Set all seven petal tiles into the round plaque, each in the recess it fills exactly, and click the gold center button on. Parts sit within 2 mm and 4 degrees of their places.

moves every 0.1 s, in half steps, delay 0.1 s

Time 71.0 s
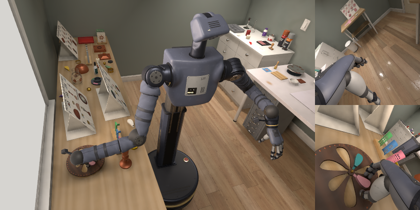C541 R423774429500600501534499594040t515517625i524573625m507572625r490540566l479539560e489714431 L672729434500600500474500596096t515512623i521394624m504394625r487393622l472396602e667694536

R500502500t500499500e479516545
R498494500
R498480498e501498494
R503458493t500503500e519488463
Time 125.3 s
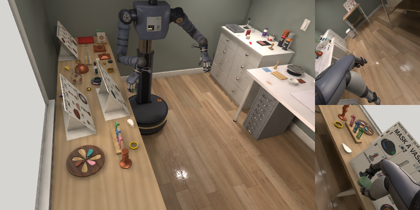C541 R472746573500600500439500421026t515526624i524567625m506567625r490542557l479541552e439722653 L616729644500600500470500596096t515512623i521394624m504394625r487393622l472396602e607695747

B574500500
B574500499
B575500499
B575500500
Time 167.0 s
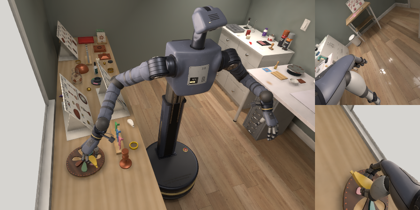C541 R425757425500600500433500425029t515523625i524568625m506568625r490543557l479541552e451692520 L681729468500600500467500594096t515512623i521394624m504394625r487393622l472396602e668695569

R433516563500504500500e511488534
R436514564e523504532
R442514563500502500500e522506528
R449512558500502502500e519504523
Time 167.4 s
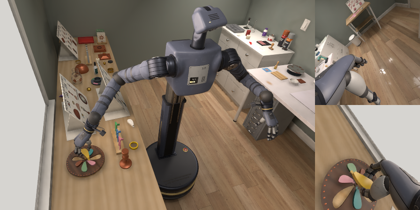C541 R411760439500600500432501427029t515523625i524568625m506568625r490543557l479541552e453689528 L680729468500600500467500594096t515512623i521394624m504394625r487393622l472396602e668695569

R458510545500504502500e515506515
R468508535e508502509
R478504521e505502505
R486504513e506506501
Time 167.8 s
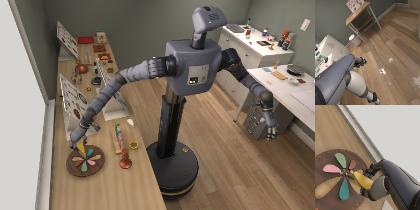C541 R402762448500600500431500428029t515523625i524568625m506568625r490543557l479541552e456689532 L681729468500600500467500594096t515512623i521394624m504394625r487393622l472396602e668695569

R493502506
hold
hold
hold
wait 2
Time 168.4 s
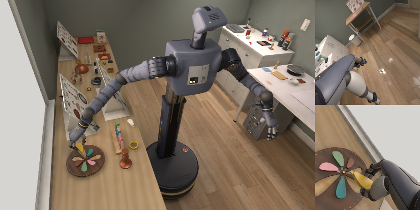C541 R401763449500600500430500428029t515523625i524568625m506568625r490543557l479541552e457690532 L681729468500600500467500594096t515512623i521394624m504394625r487393622l472396602e668695569

R502500500
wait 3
R502502500500500498500
R502508500
R502518502500502500500
R504524501
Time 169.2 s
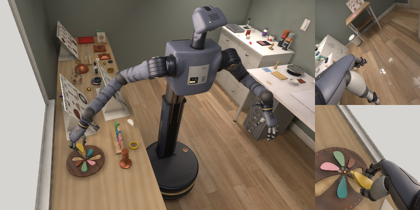C541 R401764449501600500430501428029t515523625i524568625m506568625r490543557l479541552e457690532 L681729468500600500467500594096t515512623i521394624m504394625r487393622l472396602e668695569

R506526499
R504524499
R502522502
R500518502
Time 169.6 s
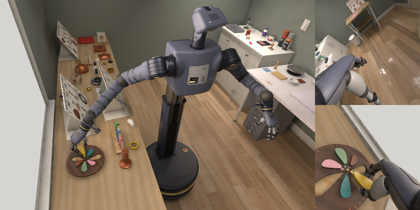C541 R402769449500600500430501429029t515523625i524568625m506568625r490543557l479541552e459693530 L681729468500600500467500594096t515512623i521394624m504394625r487393622l472396602e668695569

R500512502
hold
R500502500
hold
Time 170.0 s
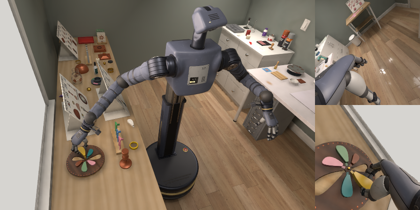C541 R402772450500600500430500429029t515523625i524568625m506568625r490543557l479541552e459695530 L681729468500600500467500594096t515512623i521394624m504394625r487393622l472396602e668695569

hold
hold
R498498500500502498500
R496498501
hold
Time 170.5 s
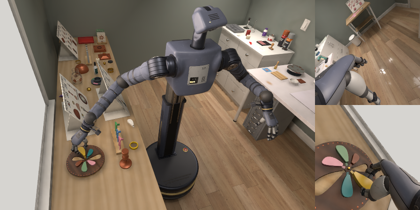C541 R402772450501600500429501429029t515523625i524568625m506568625r490543557l479541552e459695529 L681729468500600500467500594096t515512623i521394624m504394625r487393622l472396602e668695569

hold
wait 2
R502502498498500502500
R502504498
R502504500
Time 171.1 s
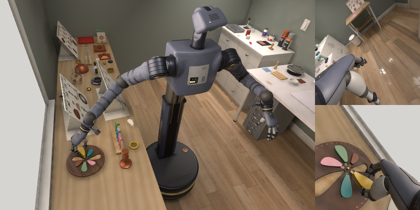C541 R402772449500600500429500429029t515523625i524568625m506568625r490543557l479541552e459695529 L681729468500600500467500594096t515512623i521394624m504394625r487393622l472396602e668695569

R500504500
hold
R500504498
hold
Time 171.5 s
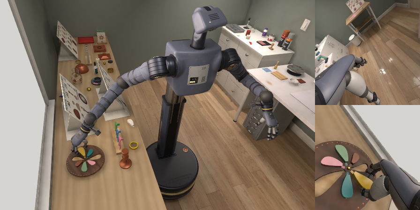C541 R402773449500600500429500429029t514523625i524568625m506568625r490543557l479541552e460695529 L681729468500600500467500594096t515512623i521394624m504394625r487393622l472396602e668695569

Ri499498500m501497499
R498500500
hold
hold
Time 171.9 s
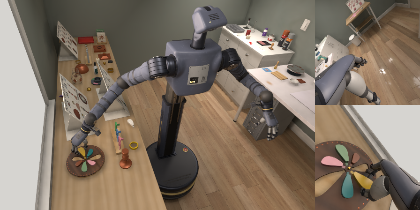C541 R402774449500600500429500429030t515523625i523568626m507568625r490543557l479541552e460696529 L681729468500600500467500594096t515512623i521394624m504394625r487393622l472396602e668695569

R500502498
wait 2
R500500498
hold
R500498500
R500500500
hold
R502502500
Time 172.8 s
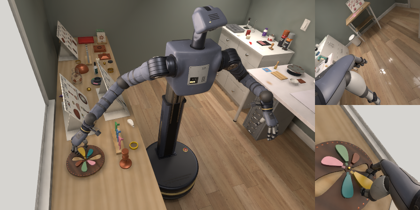C541 R402774449500600500429500429030t514523625i523568626m507568625r490543557l479541552e460696529 L681729468500600500467500594096t515512623i521394624m504394625r487393622l472396602e668695569

hold
R500502500
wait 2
R500500500
R500498500
R500496500
hold
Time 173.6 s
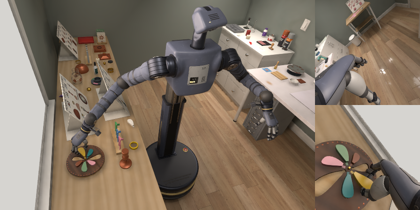C541 R402774449500600500429500429030t514524625i523568626m507569625r490543557l479541552e460696529 L680729468500600500467500594096t515512623i521394624m504394625r487393622l472396602e668695569

Rt502509498i500497499m499496499
hold
hold
R500502500
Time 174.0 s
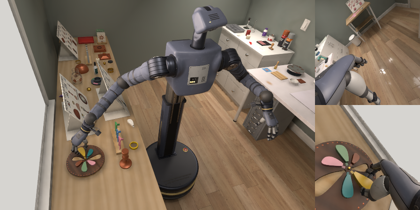C541 R402773449500600500429500429029t515524624i523568625m506569625r490543557l479541552e460696529 L681729468500600500467500594096t515512623i521394624m504394625r487393622l472396602e668695569

R500504500
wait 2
Rt501506499m500497499
Rt500502500i500499500m500499500
Rt500499500i500501500m500501500
Rt500498500i500502500m500502500
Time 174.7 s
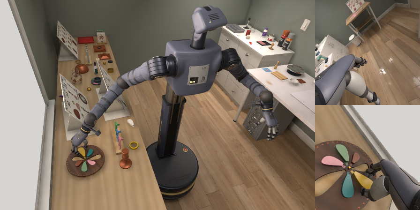C541 R402774449500600500429500429030t515524624i523568625m506569625r490543557l479541552e460696529 L681729468500600500467500594096t515512623i521394624m504394625r487393622l472396602e668695569

Rt500497500i500504500m500503500
Rt500496500i500505500m500504500
R500502500t500495500i500505500m500504500r500499504l500499502
Rl501497503
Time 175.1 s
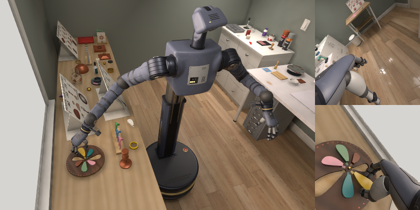C541 R402774449500600500429500429035t515521625i523572626m506572626r490543557l479541552e460696529 L681729468500600500467500594096t515512623i521394624m504394625r487393622l472396602e668695569

Rt501496500i500501500m500502500l501498504
Rr500500502l500498503
Rr500500502l500500502
Rl500500502
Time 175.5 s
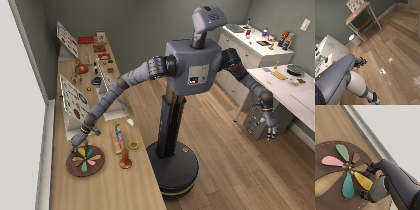C541 R402774449500600500429500429043t515517624i523575626m506575625r490541562l479538557e460696529 L681729468500600500467500594096t515512623i521394624m504394625r487393622l472396602e668695569

Rm500501500r500500502
Rt500500499l500500502
Rt500501500m500502500r500500502
R500500500t500503500i500498500m500499500r500499502
R500492498t500504500m500498500r500499501
R502478498t500507499i500496499m500496499r500500497l500501498
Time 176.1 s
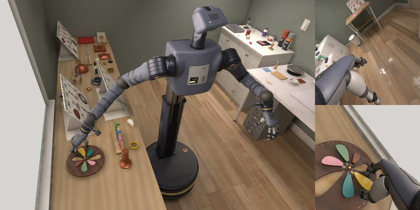C541 R402774449500600500429500429042t515518624i523574626m506575625r490541566l479539559e460696529 L681729468500600500467500594096t515512623i521394624m504394625r487393622l472396602e668695569

R504456497t500507499i500496499m500496499l501500497
R511440494t500499500i500501500m500501500r500500501l500500501
R529442474m500502501r500500502l500500502
R548454453500498500500
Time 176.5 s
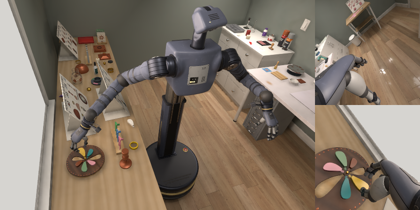C541 R404764448500600500429500429035t515522624i523572625m506573625r490541564l479539558e459693532 L681729468500600500467500594096t515512623i521394624m504394625r487393622l472396602e668695569

R557470437502496500500r500499501
R561484430502496498500t500499501
R561488430500496500500
R564488436500496500500
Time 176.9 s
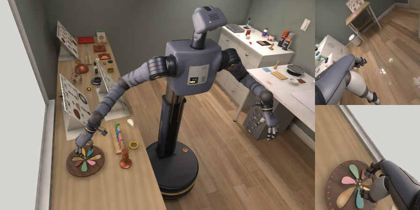C541 R417758434500600500431500428039t515519624i523574625m506574625r490540566l479539559e461697528 L681729467500600500467500594096t515512623i521394624m504394625r487393622l472396602e668695569

R565484438500496500500
R563484438500496500500
R564486434500496500500
R566488431500496500500
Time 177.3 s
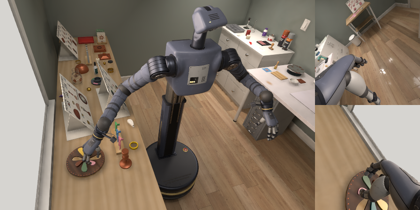C541 R431755420500600500433500426040t515519625i523574625m506574625r490540566l479539559e462703519 L681729468500600500467500594096t515512623i521394624m504394625r487393622l472396602e668695569

R566486435500496500500e501520447
R568486443500496498500
R571488449500496500500
R576492454500496500500
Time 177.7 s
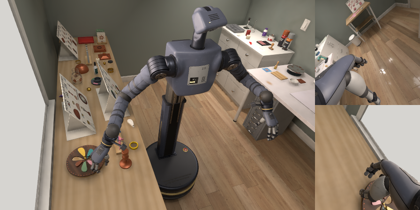C541 R446752407500600500435500424040t515519625i523574625m506574625r490540566l479539559e464709508 L681729468500600500467500594096t515512623i521394624m504394625r487393622l472396602e668695569

R582490463
R586488470500498500500
R589490478500496500500
R591492483
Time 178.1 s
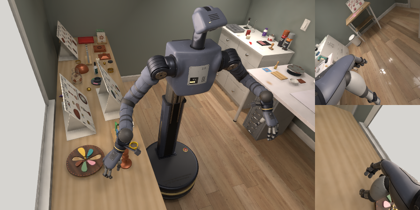C541 R464749399500600500437500423040t515519625i523574625m506574625r490540566l479539559e469714498 L681729467500600500467500594096t515512623i521394624m504394625r487393622l472396602e668695569

R587496486e531516473
R585498487500498500500
R587500488
R590498490500498498500
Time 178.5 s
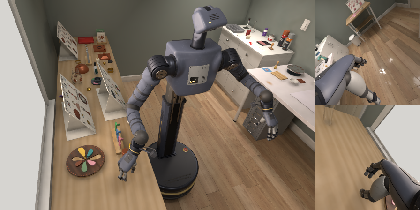C541 R484749396499600500438500422040t515519625i523574625m506574625r490540566l479539559e477718492 L681729468500600500467500594096t515512623i521394624m504394625r487393622l472396602e668695569

R592496489500496498500
R594496491
R592498491502498500500
R592498489e548510468
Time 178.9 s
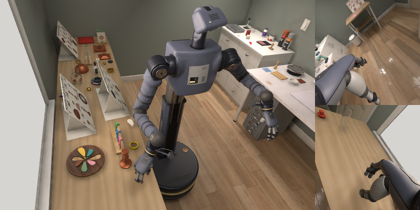C541 R504748394500600500439500421040t515519625i523574625m506574625r490540566l479539559e488722487 L681729468500600500467500594096t515512623i521394624m504394625r487393622l472396602e668695569

R589496488500498500500
R587496486e537504462
R583496487500498500500e526498456
R575496489500496500500e517494456
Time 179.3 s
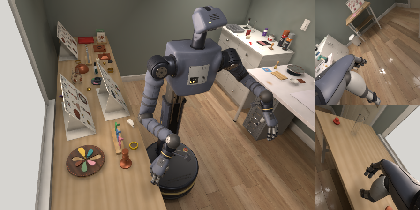C541 R524747391500600500440500420040t515519625i523574625m506574625r490540566l479539559e498723479 L681729468500600500467500594096t515512623i521394624m504394625r487393622l472396602e668695569

R562496491e512492461
R546496495
R532498497
R520500500
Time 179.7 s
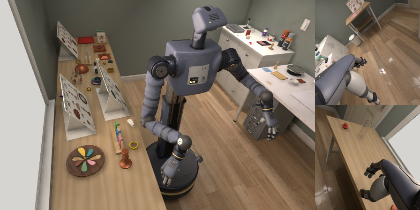C541 R536746390500600500441500419040t515519625i523574625m506574625r490540566l479539559e502722471 L681729467500600500467500594096t515512623i521394624m504394625r487393622l472396602e668695569

R508500500
hold
hold
hold
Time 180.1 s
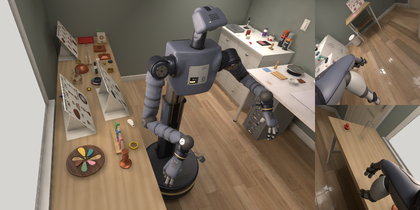C541 R538746390500600500441500419040t515519625i523574625m506574625r490540566l479539559e504722470 L681729468500600500467500594096t515512623i521394624m504394625r487393622l472396602e668695569

hold
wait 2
R498500502 B499500501
B496500500
B490500500
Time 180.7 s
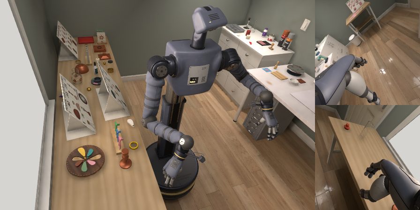C541 R538746390500600500442500419040t515519625i523574625m506574625r490540566l479539559e504722470 L681729468500600500467500594096t515512623i521394624m504394625r487393622l472396602e668695570

B485500500
B480500500
B475500500
B470500500
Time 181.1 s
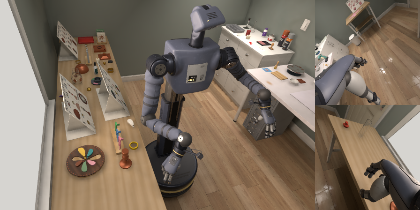C541 R536746396500600500442500419040t515519625i523574625m506574625r490540566l479539559e502722476 L679729473500600500467500594096t515512623i521394624m504394625r487393622l472396602e666695575

B465500499
B461500499
B457500500
B452500500
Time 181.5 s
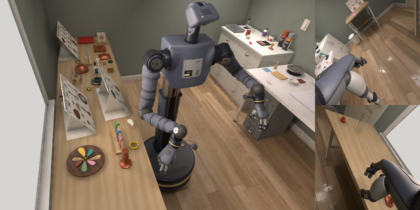C541 R531746410500600500441500419040t515519625i523574625m506574625r490540566l479539559e497722490 L674729487500600500467500594096t515512623i521394624m504394625r487393622l472396602e661695589

B448500500
B445500499
B442500499
B439500500
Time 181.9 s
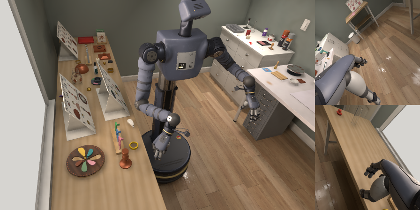C541 R523746431500600500441500419040t515519625i523574625m506574625r490540566l479539559e489722512 L666729509500600500467500594096t515512623i521394624m504394625r487393622l472396602e653695611

B436500500
B433500500
B431500500
B430500500
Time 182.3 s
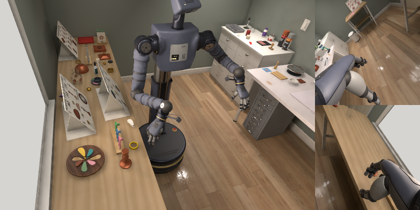C541 R514746457500600500441500419040t515519625i523574625m506574625r490540566l479539559e480722538 L657729535500600500467500594096t515512623i521394624m504394625r487393622l472396602e644695637

B429500499
B427500499
B426500499
B426500500
